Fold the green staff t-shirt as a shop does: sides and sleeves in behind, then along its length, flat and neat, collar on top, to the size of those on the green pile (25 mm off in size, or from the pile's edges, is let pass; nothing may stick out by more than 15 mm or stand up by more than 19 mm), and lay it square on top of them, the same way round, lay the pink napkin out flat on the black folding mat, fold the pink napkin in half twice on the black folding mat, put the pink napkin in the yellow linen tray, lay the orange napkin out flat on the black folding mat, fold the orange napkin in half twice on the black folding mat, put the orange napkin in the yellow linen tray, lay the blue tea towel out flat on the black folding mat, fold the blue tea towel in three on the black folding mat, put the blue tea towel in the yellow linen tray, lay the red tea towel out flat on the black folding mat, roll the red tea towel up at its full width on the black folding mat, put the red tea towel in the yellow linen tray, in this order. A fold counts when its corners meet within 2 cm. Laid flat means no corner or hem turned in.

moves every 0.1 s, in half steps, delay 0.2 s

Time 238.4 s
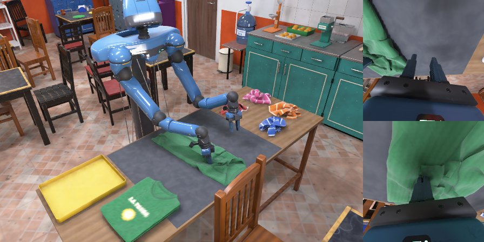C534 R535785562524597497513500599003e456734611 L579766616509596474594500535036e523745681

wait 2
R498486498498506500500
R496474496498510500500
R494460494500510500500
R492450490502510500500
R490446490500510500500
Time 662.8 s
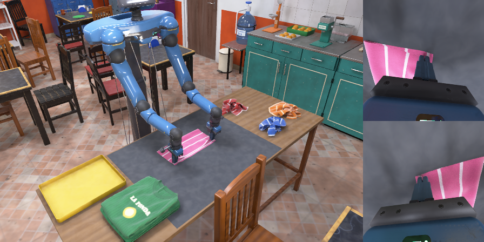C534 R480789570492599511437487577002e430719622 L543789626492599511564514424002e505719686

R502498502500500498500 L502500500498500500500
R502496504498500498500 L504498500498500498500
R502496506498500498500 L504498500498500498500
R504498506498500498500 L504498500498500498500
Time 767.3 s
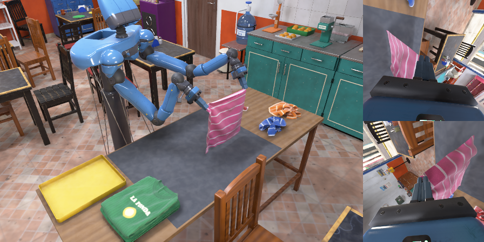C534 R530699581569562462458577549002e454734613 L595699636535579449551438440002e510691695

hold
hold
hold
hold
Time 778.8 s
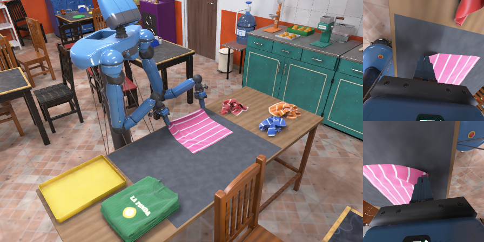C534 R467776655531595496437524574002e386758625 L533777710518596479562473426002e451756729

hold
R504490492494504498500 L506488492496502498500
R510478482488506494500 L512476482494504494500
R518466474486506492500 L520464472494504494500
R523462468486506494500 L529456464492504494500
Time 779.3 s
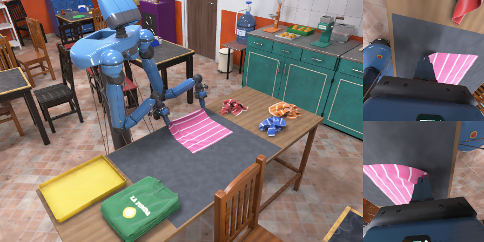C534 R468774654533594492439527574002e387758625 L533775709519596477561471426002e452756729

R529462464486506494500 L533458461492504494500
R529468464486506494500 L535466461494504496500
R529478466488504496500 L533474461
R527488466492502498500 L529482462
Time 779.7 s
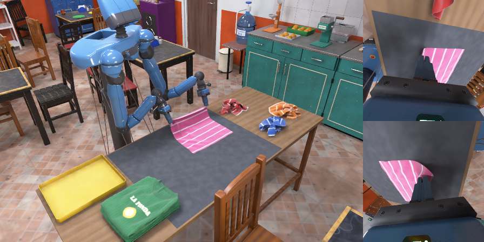C534 R473767647537591482444538574002e392759628 L540766701522593472557464426002e458754727

R527492464494502500500 L531488462
R527492464494502500500 L531490460502500500500
R529490464494502500500 L533492459
R531492462494502502500 L533494459502500502500
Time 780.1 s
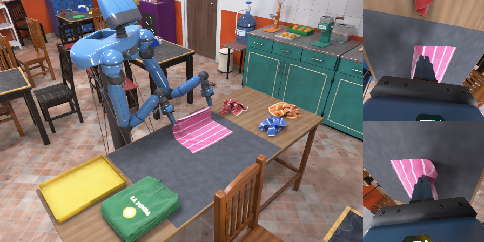C534 R479764639537590475445542572002e396759630 L547763693522593471557464426002e466751724

R531496462496502502500 L533496461
R531500462496502502500 L531496460
R529502464498502502500 L531500462502500500500
R529504466500502504500 L531504462504500502500
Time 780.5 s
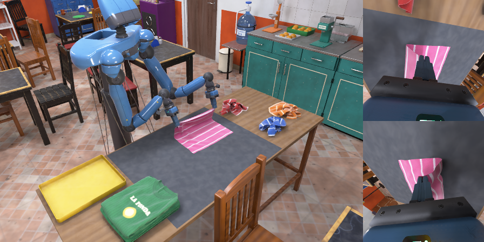C534 R486763631535589472446544572002e402758631 L554762684521594473557466425002e474747719

R529508466502502506500 L531508462504500502500
R527512464504502506500 L531512460504500502500
R527516464504502506500 L531516460504500502500
R527518466504500506500 L531516462504500502500
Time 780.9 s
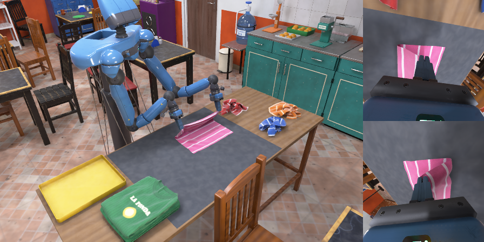C534 R492764623531591472445541573002e408757631 L561763675519595475558469425002e480742714

R527518468502500506500 L529516464502500502500
R524520470502502506500 L527518466502500502500
R522522472506502508500 L529522466504500502500
R522526472508502510500 L529526464504500502500
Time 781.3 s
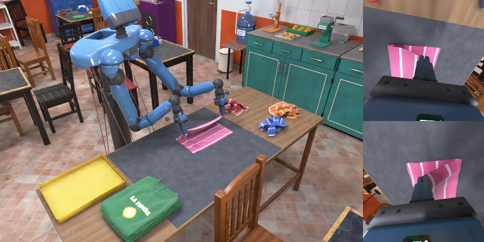C534 R498769615527593474443537574002e414756630 L567767667517596478558472424002e486736709

R522530470508502510500 L527532466504500502500
R520534472508502512500 L524536470
R516532476508500512500 L522536474502500502500
R512530480508500510500 L518534478504500502500
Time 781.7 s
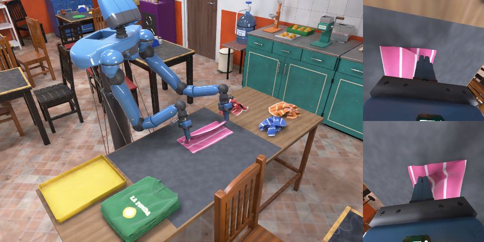C534 R503775609519596479442528577002e420755628 L573774659515597481559476423002e492729704

R510530484508502508500 L514532480
R510530486510500508500 L510530484
R510530488510500508500 L508528488500500500500
R508530492510500506500 L508528490
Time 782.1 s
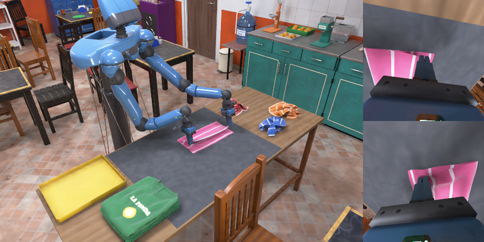C534 R506782605511598486441518579002e425753625 L577782654514598483559478422002e497721699

R504522494510500506500 L508522492502500500500
R502514498508500506500 L504514494
R500506500504500504500
R500502500 L498502500500500502500
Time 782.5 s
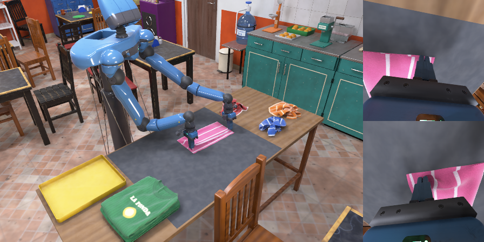C534 R508788603505600493440509579002e428752623 L579788652513598483559479422002e500714697

hold
L500498500500500500500
hold
hold
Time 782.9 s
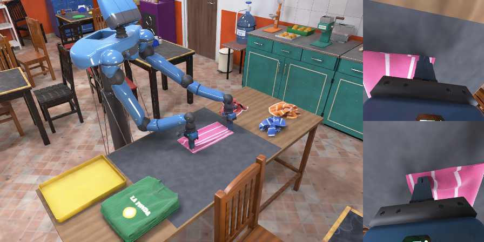C534 R508789603504600494440507579002e429751622 L579788652513598483559479422002e502711696

R502488502500502502500 L502490506500502500500
R504478504498504504500 L502480514498504498500
R506474506496506506500 L502476516498504498500
R506476508496506506500 L502478514498504500500
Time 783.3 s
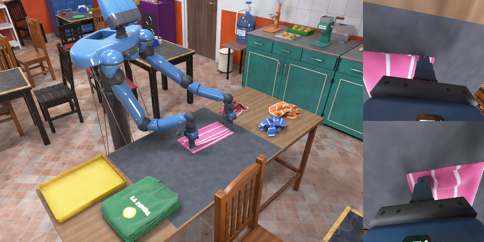C534 R508787603503600494441507580002e430751622 L579786652513598483558479422002e501712696

R504490504498502504500 L504490508
R502508498502500504500 L502506500
R502516494 L502514496
R504520494502500502500 L504520494
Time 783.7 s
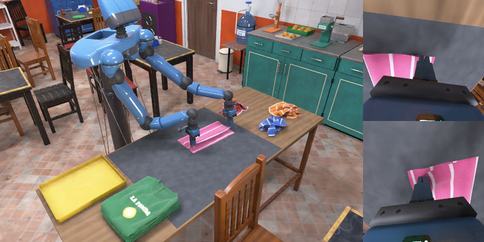C534 R509784604499600492442506582002e434749622 L580784655513597481556477421002e500716699

R502518496502500500500 L502518496
R502512498502500500500 L502512498
R500506500
hold
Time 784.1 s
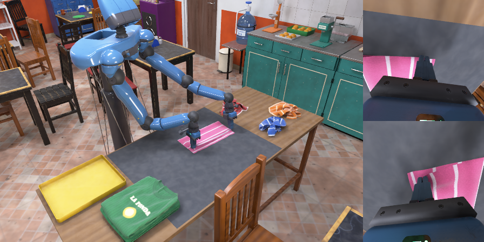C534 R510788603498600494442504582002e435749622 L580788654513597482556478421002e502713698

hold
hold
R500500500502500500515 L498500500500500500514
R500500500502500500507 L498500500500500500507
hold
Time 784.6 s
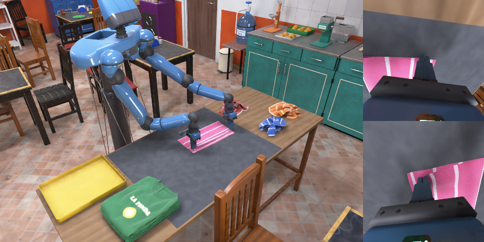C534 R510789603498600494442504582002e435749622 L580788654513597481556477421002e502712697

L500498500
hold
hold
L500500500
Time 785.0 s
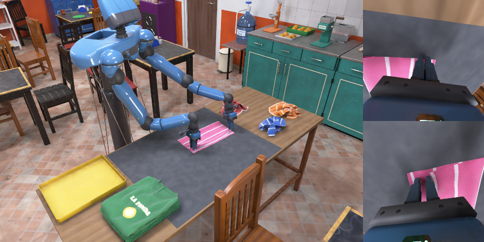C534 R510789603498600495442503582013e435749621 L580788654513597481556477421008e502712698

hold
R500498500500500500507 L500498498500500500507
R502498496 L502498496
R504500494500500500516 L504498494500500500516
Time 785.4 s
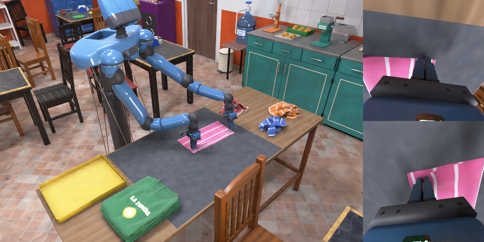C534 R510789603498600495442503582008e435749621 L580788654513597482556477421008e502712697

R504500494 L504498494
R504498494 L504496494
R504498492 L502496494e514464490
R506498490496500498500 L504498490498500496500e506480494
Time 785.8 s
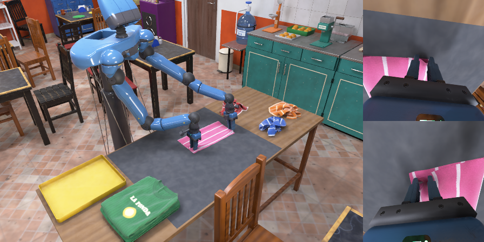C534 R511789602498600495442503582024e436748621 L581788652513597482556478421024e504707696

R510498488492500494500 L510498486492500492500e492518504
R512498484488500492500 L512498484488500492500e484542510
R510498482486500492500 L512498484486500492500e484542512
R510496484488500492500 L512498484486500490500
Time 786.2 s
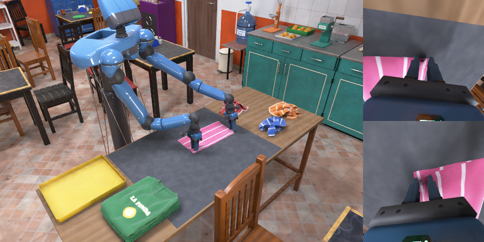C534 R513788599501600491443508581024e436748621 L583787650516596478556472422024e505704695

R510496488488500490500 L510496488486500490500
R506482490490500492500 L506482492488500492500
R502458494 L504456496
R502440498 L502440496
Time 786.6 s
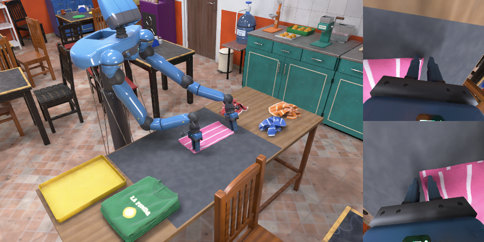C534 R515788596507598481443519580024e434749622 L585786647523592468553461425024e502713698

R502436498 L502438498
R502452498 L500454500
R500478500 L500478500
hold
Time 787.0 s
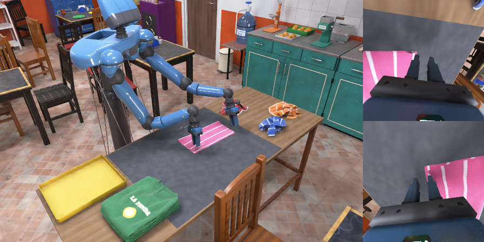C534 R516775595508598480444521580024e437748621 L586774646524591467553459426024e499718699

hold
R500500500
R500504502502500502500
R502512508508500502500
R502522514512500502508
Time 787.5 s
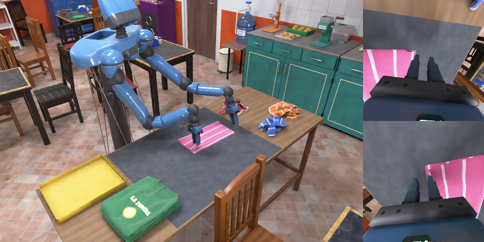C534 R515774595508598480444521580024e438747621 L586773646524591467553459426024e499718699

R502534516512500504500
R502538516512500504500
R502538514512500502500
R500534510512498502500
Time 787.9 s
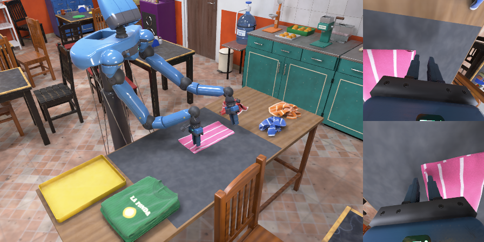C534 R516779598506599488443513581024e438747620 L586773646524591467553459426024e499718699

R500532504510498504500
R500526502508500504500
R500518500508500506500
R500510498
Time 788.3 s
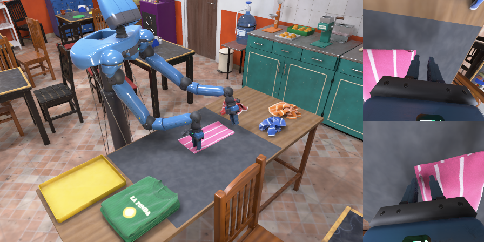C534 R516787600503600496442505582032e438747619 L586773646524591467553459426024e499718699

R500504500
hold
R498500500500500500492
hold
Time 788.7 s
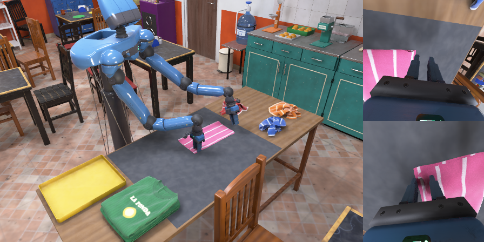C534 R516790600500600500442500582032e440746618 L586773646524591467553459426024e499718699

hold
hold
hold
hold
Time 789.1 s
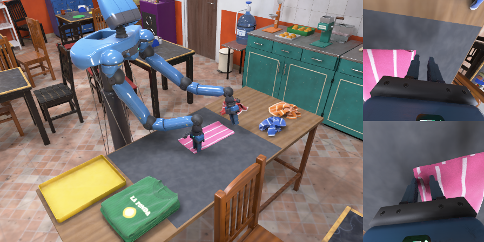C534 R516790600500600500442500582031e440746618 L586773646524591467553459426024e499718699

R500498500500500500492
hold
hold
hold
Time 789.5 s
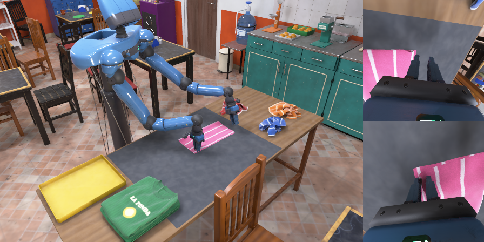C534 R516790600500600500442500582016e440746618 L586773646524591467553459426024e499718699

R500500502500500500492
hold
hold
R498502500502500500495
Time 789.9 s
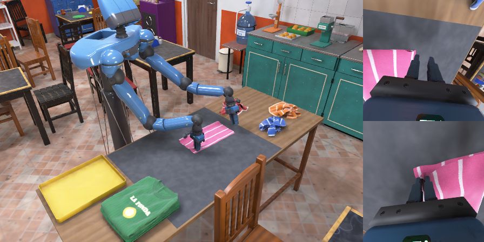C534 R516790600500600500442500582011e440746618 L586773646524591467553459426024e499718699

R498502500502500500495
hold
hold
R500500500
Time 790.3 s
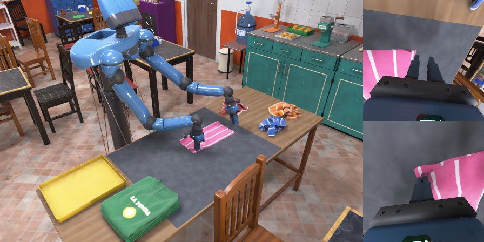C534 R516790600500600500442500582003e440746618 L586773646524591467553459426024e499718699

R500496500496500498500
R498490498494500496500
R498484498492500494500
R498478496492500494500
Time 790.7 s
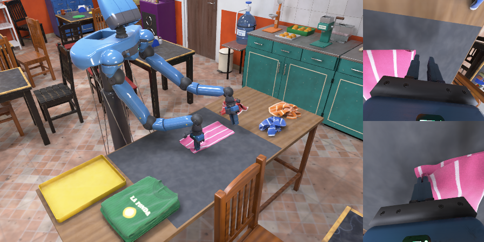C534 R516789600501600499442502582002e439746619 L586773646524591467553459426024e499718699

R498480498492500494500
R498486498492500496500
hold
hold
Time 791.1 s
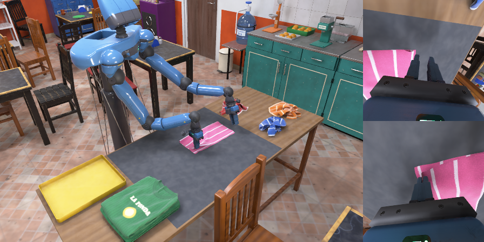C534 R516785599505600493442509581002e437747620 L586773646524591467553459426024e499718699

hold
hold
R496500504
R492500508502500500500
R490502508
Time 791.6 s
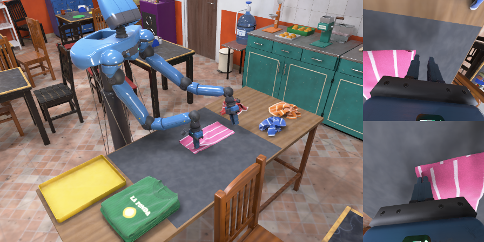C534 R516785599506599492442510581002e437748620 L586773646524591467553459426024e499718699

R492502506502500500518
hold
R498500502
hold
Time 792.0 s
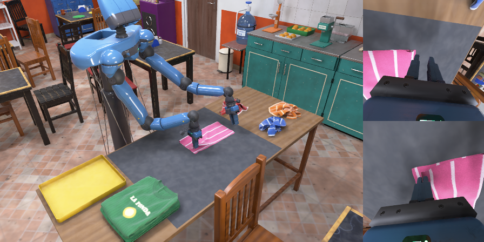C534 R514785601506600493442509581002e435748621 L586773646524591467553459426024e499718699

hold
hold
R500500500500500502520
hold
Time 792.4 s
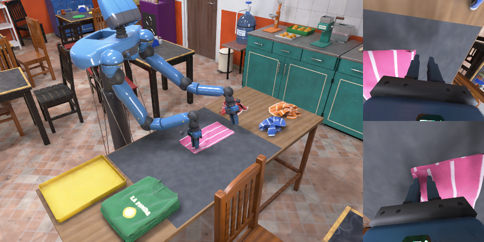C534 R514785601506600493442509581020e435749621 L586773646524591467553459426024e499718699

R500498500
hold
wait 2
R500496500500500498500
R498480500494500496500
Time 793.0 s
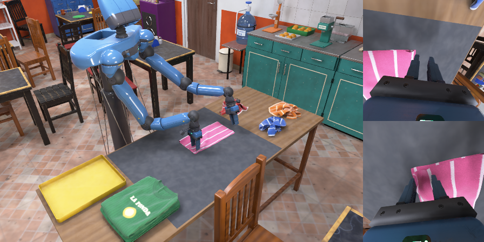C534 R514785601505600493442508581040e436748621 L586773646524591467553459426024e499718699

R498464500490500492500
R498456500488500490500
R498458500488500492500
R500474500492502496500
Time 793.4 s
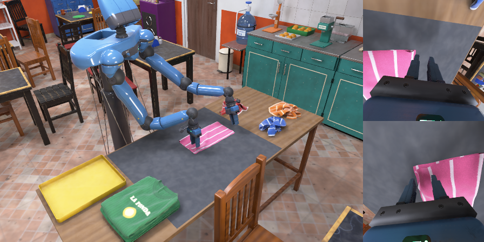C534 R514780601509599488443515581040e435749622 L586773646524591467553459426024e499718699

hold
hold
hold
R498500498500486502500 L490498500498490506500
